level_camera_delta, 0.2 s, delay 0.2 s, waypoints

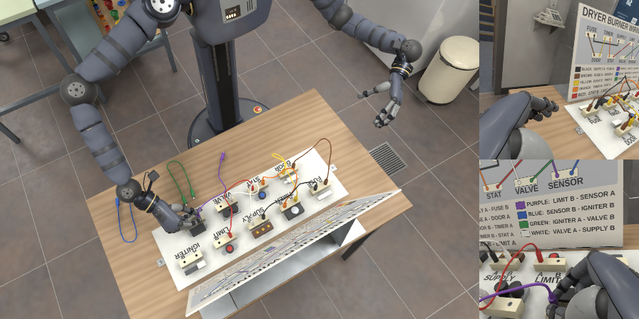R -180 1085 364, 71 67 24, 38 -7 -92, 0, tips 16 36 124, 17 57 125, 6 45 63, -10 43 56, -22 42 51. L 380 991 691, -76 59 -27, -27 9 96, 96, tips 15 12 123, 21 -106 124, 4 -106 125, -13 -107 122, -28 -104 102. Camera 1131, -4 89 46, 100 4 0

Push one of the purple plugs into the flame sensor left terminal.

R500506500500500500501t497515495i502486495m500500500r500500500l500500500 L500500499500500500500
